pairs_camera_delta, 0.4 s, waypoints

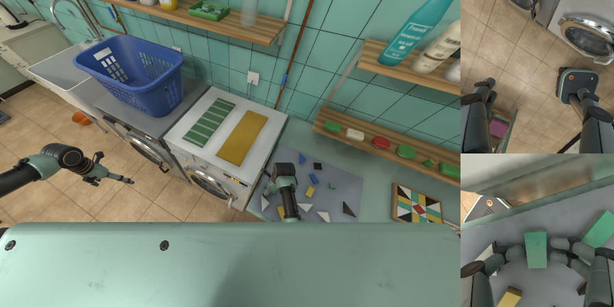R 210 186 808, 0 50 87, 68 -63 36, 36, tips 0 -27 130, 12 26 131, -12 26 131. L -511 124 671, 0 50 87, 100 0 0, 126, tips 0 75 145, 12 -74 147, -12 -74 147. Base. Camera 801, 0 -50 -87

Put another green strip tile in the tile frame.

R: position x=+0 y=+1 z=+1 grip=-11 thumb thumb_x=+0 thumb_y=+5 thumb_z=+0 index index_x=+0 index_y=-7 index_z=+0 middle middle_x=+0 middle_y=-7 middle_z=+0 | L: position x=+0 y=+0 z=+0 rotation rx=+0.0 ry=+0.0 rz=+0.0 | base forward=+0 left=+0 turn_left=+0.0
